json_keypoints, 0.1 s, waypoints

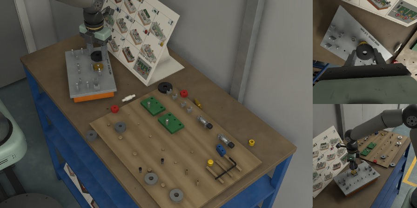R 506 33 120, -1 0 -100, 38 -92 0, 51. Base. Camera -37 -1047 1040, 43 56 -71, 80 -60 0
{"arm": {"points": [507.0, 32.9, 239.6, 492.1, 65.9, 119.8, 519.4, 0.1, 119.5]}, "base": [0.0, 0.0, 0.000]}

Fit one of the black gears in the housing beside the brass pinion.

{"arm": {"points": [520.1, 68.6, 235.6, 507.1, 97.9, 115.8, 531.4, 40.0, 115.4]}}
